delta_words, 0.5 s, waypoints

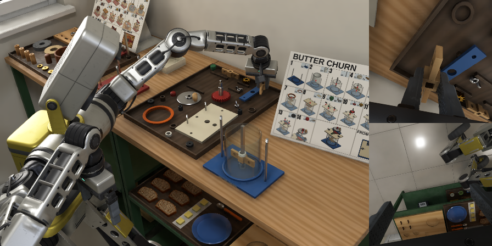R -259 763 747, 0 100 0, -71 0 70, 110. L 238 883 1464, 12 94 32, -94 1 34, 21. Base. Camera 970, -4 58 81, 100 7 0

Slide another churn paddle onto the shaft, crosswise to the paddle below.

R right 0 tipaway 0 L left 79 up 93 near 89 cw 8 close 21 B500500500
